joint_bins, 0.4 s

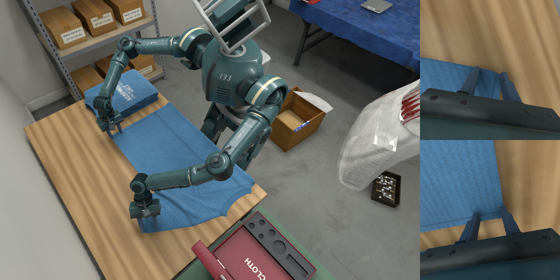R joints 83 52 -105 84 -92 69 -57, 499 -322 823, 0 1 -100, 100 -1 0, 42. L joints 74 13 -95 52 -127 80 -76, 633 195 821, 27 42 -87, 84 -54 0, 42. Torso joints 395. Base. Camera 683 623 1871, -39 -46 -80, -76 65 0

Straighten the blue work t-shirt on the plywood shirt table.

127 128 128 127 128 127 128 97 127 128 128 127 128 127 128 98 128 128 128 128
